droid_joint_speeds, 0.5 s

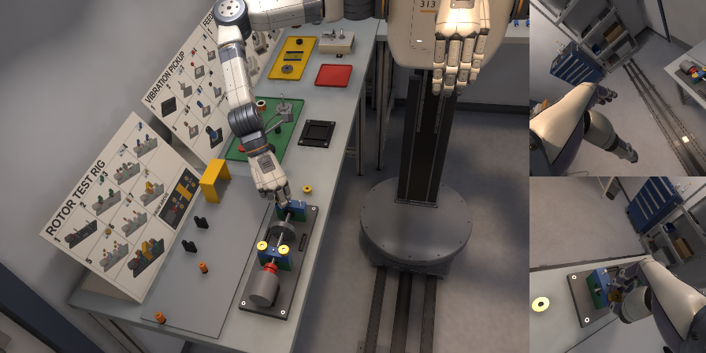R joints 92 73 -111 99 103 -36 -25, 536 -349 95, 0 -1 -100, 75 66 0, 14, tips 15 31 124, 25 58 125, 7 62 126, -10 40 61, -21 40 55. L joints 107 12 -60 92 69 -115 70, 507 -7 487, 0 0 -100, -100 0 0, 96, tips 15 12 123, 21 -106 124, 4 -106 125, -13 -107 122, -28 -104 102. Torso joints 750. Base. Camera 1190 -37 948, -61 -32 -73, -30 94 -16

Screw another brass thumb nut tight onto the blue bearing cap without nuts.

[0.04, 0.04, -0.06, 0.33, -1.33, -0.12, 2.00, 1.00, 0.000, -0.008, 0.005, 0.002, 0.007, 0.004, 0.000, 0.004, 0.002, 0.000, 0.001, -0.006, -0.002, 0.002, -0.007, 0.01, 0.00, 0.00, 0.00, 0.01, 0.00, 0.00, 0.00, 0.000, 0.000, 0.000, 0.000, 0.000, 0.000, 0.000, 0.000, 0.000, 0.000, 0.000, 0.000, 0.000, 0.000, 0.000, -0.003, 0.000, 0.000, 0.000]
